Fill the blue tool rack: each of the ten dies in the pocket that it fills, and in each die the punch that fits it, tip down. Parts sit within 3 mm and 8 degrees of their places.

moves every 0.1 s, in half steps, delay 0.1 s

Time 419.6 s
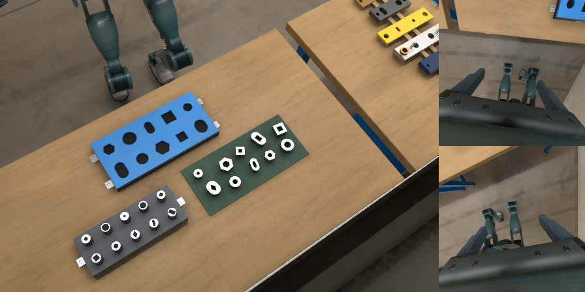C566 R429748473502600498410501456110e362727455 L506748490501600501410501456110e551726541

hold
B502499500
B508495502
B517490503
B527484505
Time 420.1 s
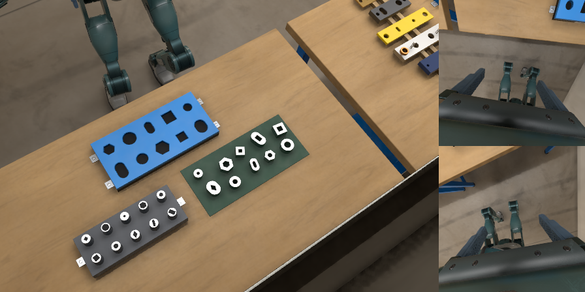C566 R429748471502600498410501456110e363727454 L506748488501600500410501456110e551726540

B535479506
B542475508
B547472509
B552470510
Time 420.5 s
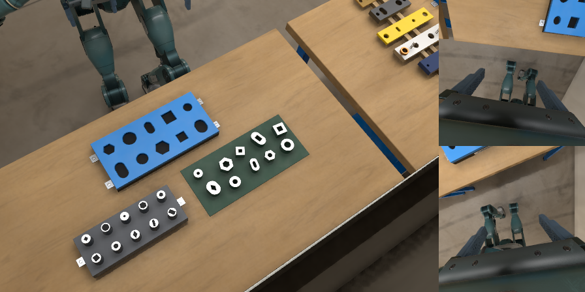C566 R429748452502600498411501454110e363727437 L506748471501600500411501454110e550726526

B556467511
B560465511
B561464512
B561465512
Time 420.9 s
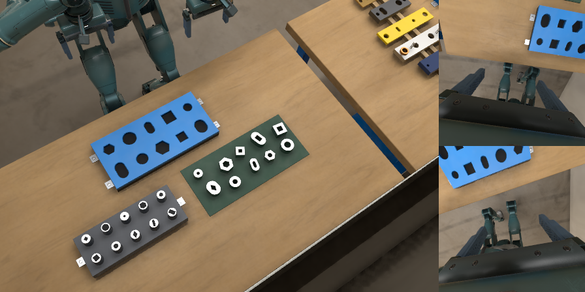C566 R430748424503600498413501451110e365727408 L507748446501600501413501452110e549726503

B559466511
B556467510
B552469510
B547472509
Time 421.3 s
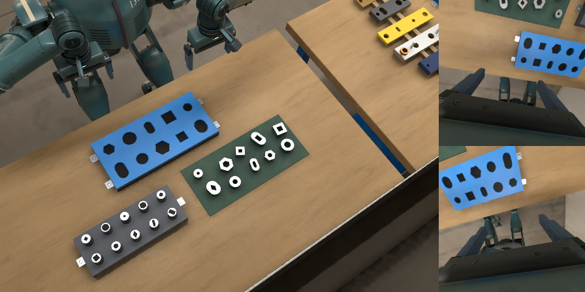C566 R433748396503600499414501448110e368727377 L508748420501600501414501449110e549726477

B542476508
B534480507
B526484505
B518489503
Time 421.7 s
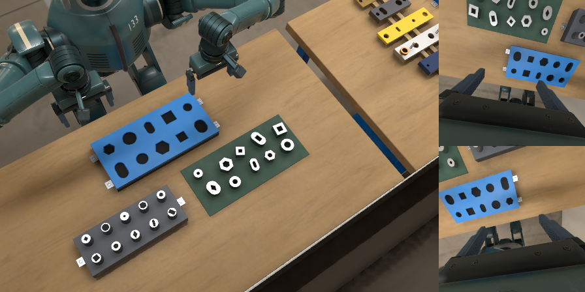C566 R435748377503600499416501446110e371727354 L510748402501600501415501447110e549726460

B509495502
hold
hold
hold
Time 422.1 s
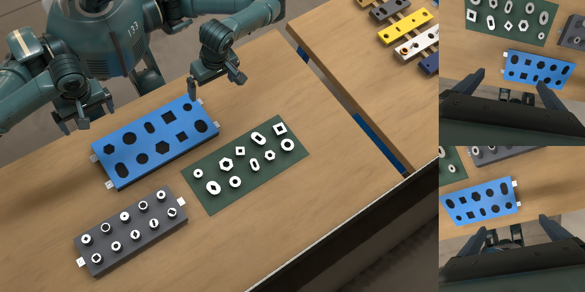C566 R436748373503600499416501446110e372727348 L510748399501600501416501446110e549726455

hold
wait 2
E500503
E501521
E502547
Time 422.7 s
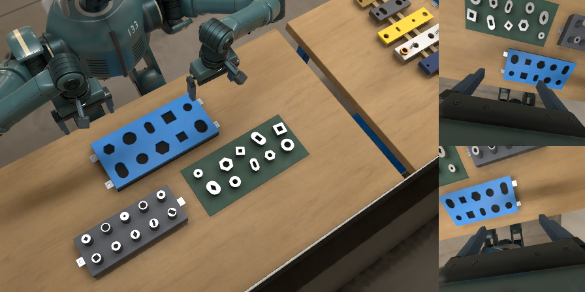C566 R436748373503600499416501446110e372727348 L510748399501600501416501446110e549726455

E503569
E502572
E502553
hold
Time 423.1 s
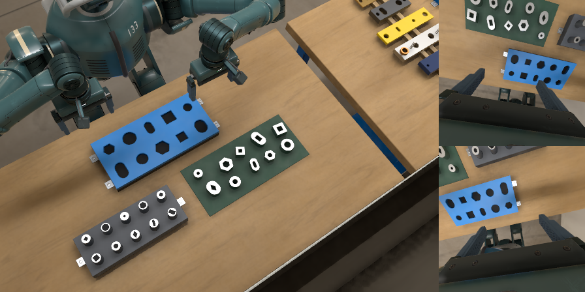C566 R436748373503600499416501446110e372727348 L510748399501600501416501446110e549726455

hold
hold
hold
hold
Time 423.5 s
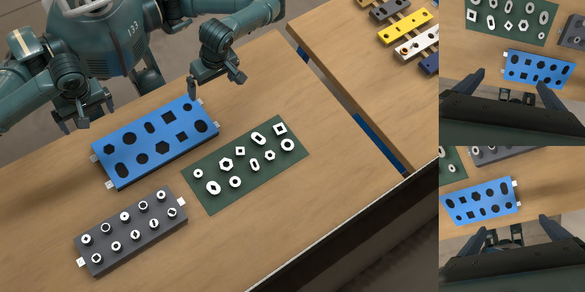C566 R436748373503600499416501446110e372727348 L510748399501600501416501446110e549726455

hold
R503504492 L502506497
R506510483e492498502 L504514490e500496504
R511520464e484494506 L509526482e500492507
R515528450e481492507 L511536476e498494506
R520538439e483490508 L515548469e498494503
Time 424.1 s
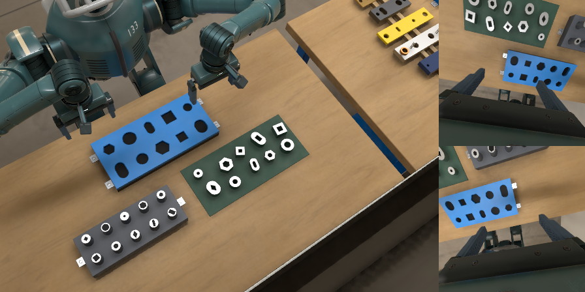C566 R437750369502600499416501446110e370727349 L511751397501600501416501446110e549726456

R524542432e487488509 L517552461e496492500
R525544428 L519554460
R524544425e508514491 L517556461
R525546423500498500500 L519558462
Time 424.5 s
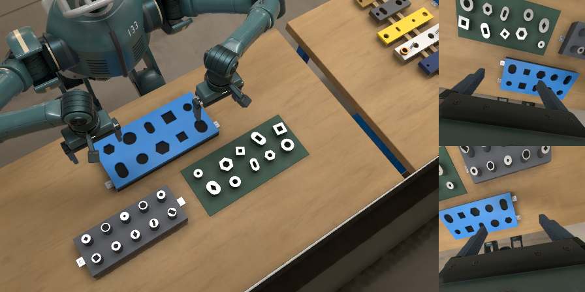C566 R441759355502600499416501446110e368726350 L515761390501600501416501446110e549725455

R524544425 L518558464
R526544426 L516556463
R526544426 L519554462500498500500
R526544426 L519554462
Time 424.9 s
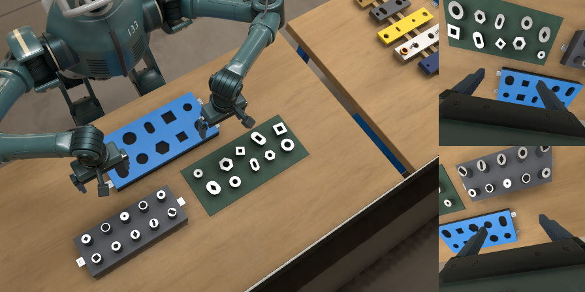C566 R446768340502600499416501445110e372730347 L518773382501600501416501446110e549731450

R523544430 L519554462
R522538436e529512495 L517550466e494516480
R519532444 L514544471
R514522459 L508530479
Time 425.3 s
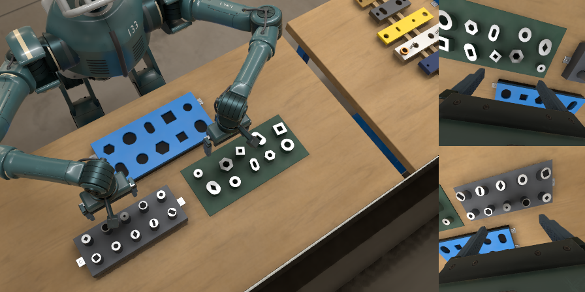C566 R451777325502600499416501445110e379735345 L522785374501600501416501446110e548736445

R509516475 L506518487
L504508493
hold
R500500500 L500500500
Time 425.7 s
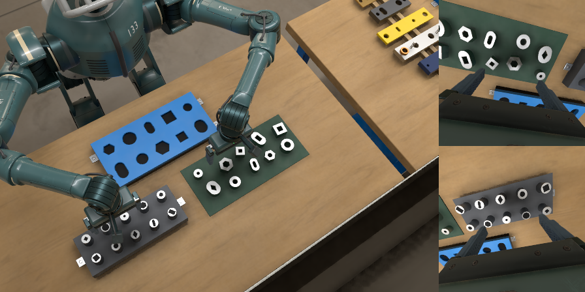C566 R453781319502600499416501445110e382736344 L524789371501600501416501446110e547738443

hold
hold
hold
L502504494500500500460
L505508489500500500460
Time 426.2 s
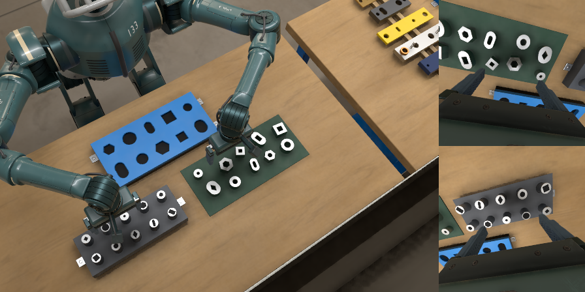C566 R453781319502600499416501445110e382736344 L524789371501600501416501446109e547738443

L510518478500500500460
L514526466500500500460
L516534456500500500463
L517538451
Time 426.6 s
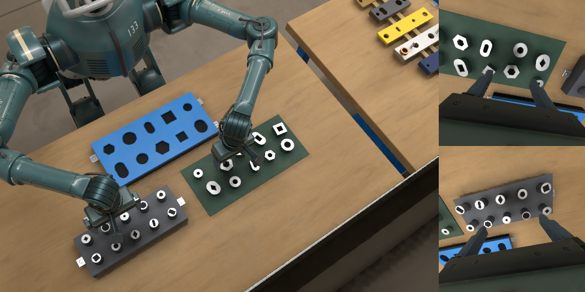C566 R453781319502600499416501445110e382736344 L526794365501600501416501446073e546740439

L516536453
L516530460
L511522471
L506514483
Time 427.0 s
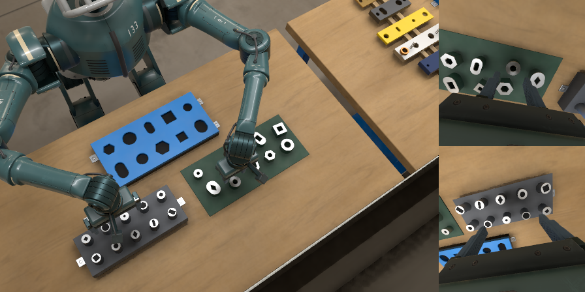C566 R453781319502600499416501445110e382736344 L530801356501600501416501446050e541744432

hold
L501500498
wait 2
L501504498
L501510498
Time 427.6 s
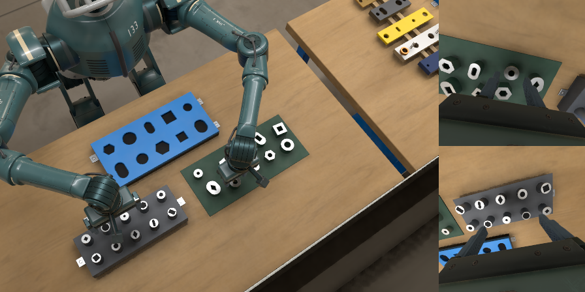C566 R453781319502600499416501445110e382736344 L530802355501600501416501446050e540745430

L503520499500498500500
L502524501
L502520501
L500512500
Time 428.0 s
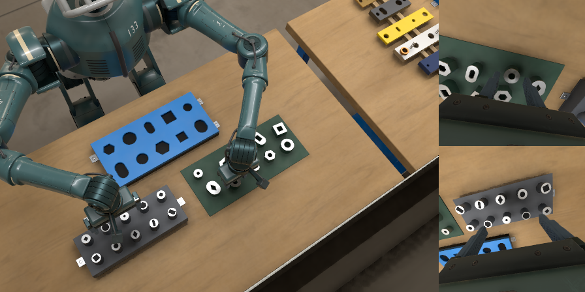C566 R453781319502600499416501445110e382736344 L531805354501600501417501445050e540747430

L500506500
L500504500
hold
hold
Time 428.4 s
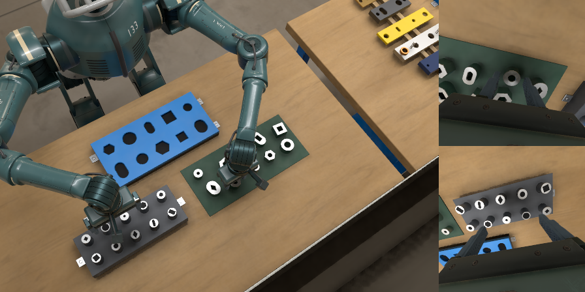C566 R453781319502600499416501445110e382736344 L531807354501600501417501445050e540748430

L500500500500500500460
L500500500500500500460
L500500500500500500460
L500500500500500500464
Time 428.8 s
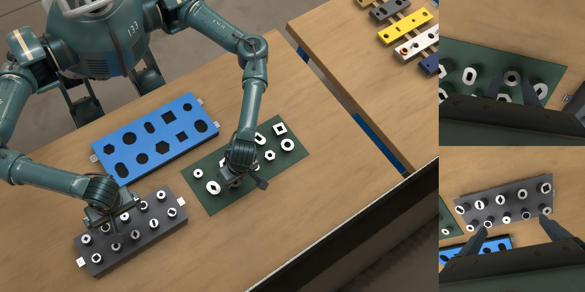C566 R453781319502600499416501445110e382736344 L531807354501600501417501445036e540748430

hold
hold
L500490500
L500478500
L497456501
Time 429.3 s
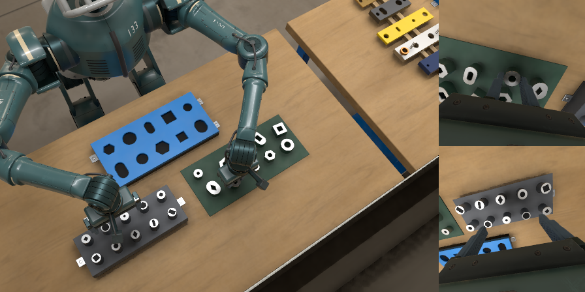C566 R453781319502600499416501445110e382736344 L531806354501600501417501445034e540748430

L492440502
L469440508
L442454513
L422476519
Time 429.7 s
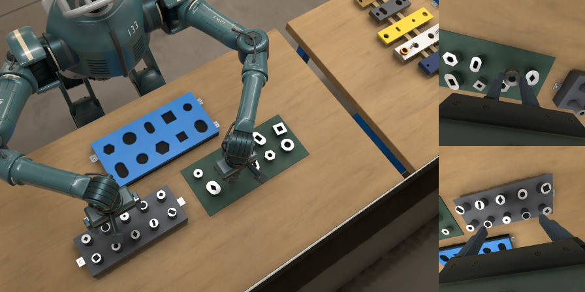C566 R453781319502600499416501445110e382736344 L526795356501600501417501445034e539743430

L413490521
L411498521500502500500e492486495
L411498521
L411500521
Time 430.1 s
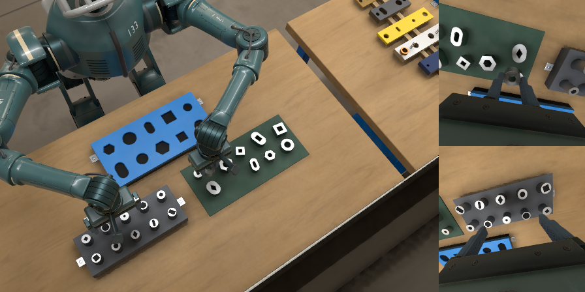C566 R453781319502600499416501445110e382736344 L508793360501600501416502446034e538739430

L411502521
L412502520
L412500520
L413498521
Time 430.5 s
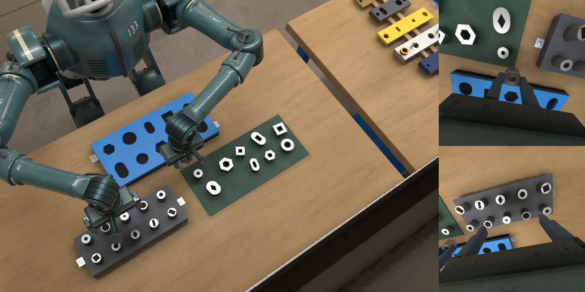C566 R453781319502600499416501445110e382736344 L489794364502600501416502445034e535738427

L412498520
L412498520
L413502521e460488474
L429512519
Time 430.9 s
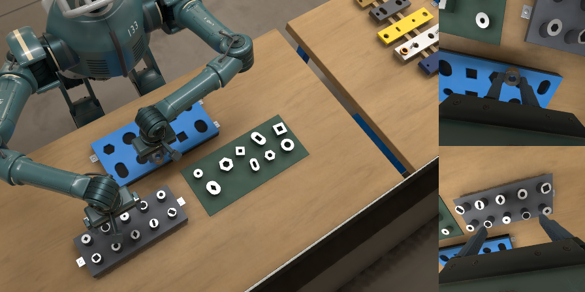C566 R453781319502600499416501445110e382736344 L471793369501600501416502446034e528736421

L445524515
L471528508
L491524504
L500514500
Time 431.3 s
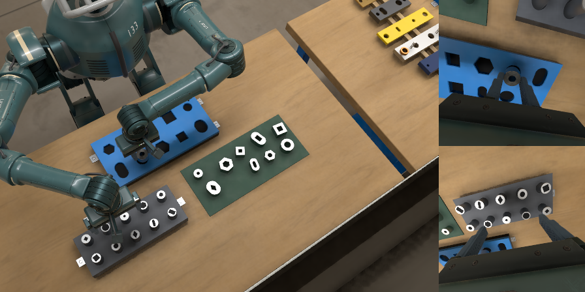C566 R453781319502600499416501445110e382736344 L461798371501600501416501446034e522736417

hold
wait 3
L500500500
L498504499
L497506501
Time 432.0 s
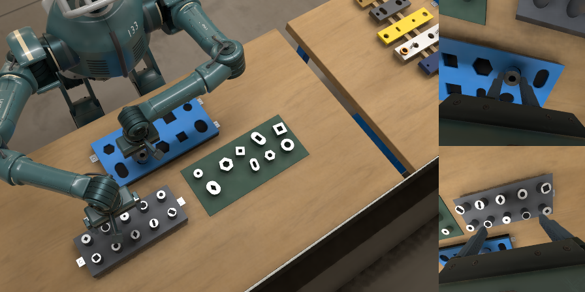C566 R453781319502600499416501445110e382736344 L461800371501600501416501446034e522738417

L497504501
L499504502
L500504500
L500504500
